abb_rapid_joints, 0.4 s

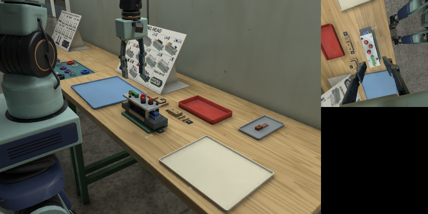R joints -38 13 -22 121 6 47 102, 400 118 197, 1 0 -100, -100 0 -1, 60. Torso joints 431. Base. Camera -107 -693 522, 55 71 -45, 79 -61 1
MoveAbsJ [-37.8,12.7,-22.1,121.2,6.2,46.8,101.8], vmax, fine, tool0;
g_MoveTo 59.7;
Set_torso [430.8];
Set_base [0.0,0.0,0.0];

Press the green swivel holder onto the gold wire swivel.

MoveAbsJ [-38.1,11.9,-22.2,121.8,5.7,47.2,102.2], vmax, fine, tool0;
Set_base [-0.1,-0.1,0.0];
